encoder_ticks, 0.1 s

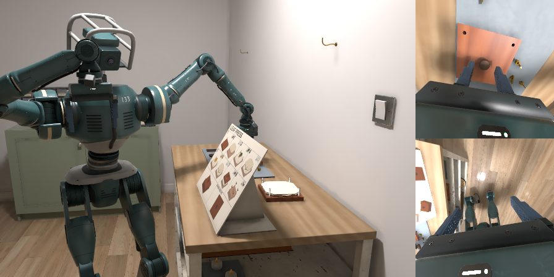R joints 107 32 -70 100 -69 115 -105, 397 -125 334, 0 0 -100, 0 -100 0, 110. L joints 13 129 -83 93 -28 42 -87, 98 675 80, 0 0 -100, -40 -92 0, 46. Torso joints 368. Base. Camera 1360 -336 516, -83 51 -23, 53 85 0
3260,2416,1256,3184,1259,3360,850,110,2198,3521,1102,3102,1727,2522,1056,46,368,0,0,2048

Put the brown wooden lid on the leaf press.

3260,2416,1256,3184,1259,3360,850,110,2196,3486,1092,3094,1721,2493,1061,46,368,0,0,2048
